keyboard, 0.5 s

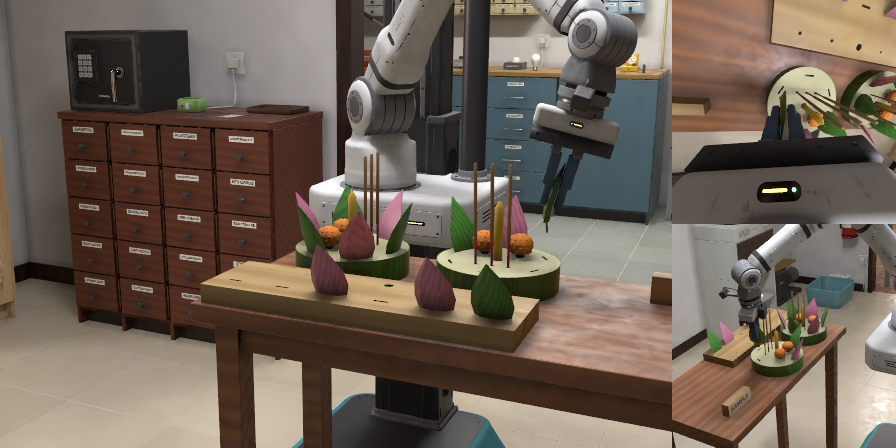R 300 242 1164, -24 97 2, -95 -24 21, 10. Base. Camera 388, 0 23 97, 100 1 0

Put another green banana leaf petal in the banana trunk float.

> d18 f35 w58 i2 q16 j4 x2
